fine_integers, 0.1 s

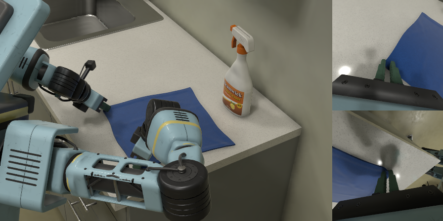R 307 -387 17, 6 33 -94, -99 13 -2, 8. L 520 -209 18, 58 -29 -76, -46 -89 -1, 13. Camera -678 -712 1007, 76 19 -61, 26 -97 1
30706,-38675,1680,-18809,21462,3110,819,51988,-20931,1819,27265,-6735,10135,1315

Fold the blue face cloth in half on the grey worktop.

31072,-38697,1380,-18848,21527,3218,319,51772,-21402,1526,27316,-6770,10028,615
